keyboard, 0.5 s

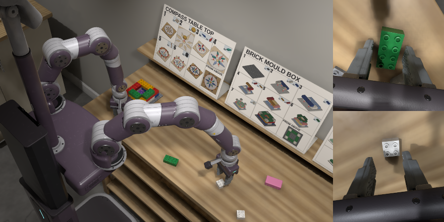R 272 1376 853, 1 100 0, -50 0 87, 44. L -190 1427 1229, 0 100 0, -99 0 13, 48. Base. Camera 1448, 2 75 66, 100 -2 0

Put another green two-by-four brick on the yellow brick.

L> x48
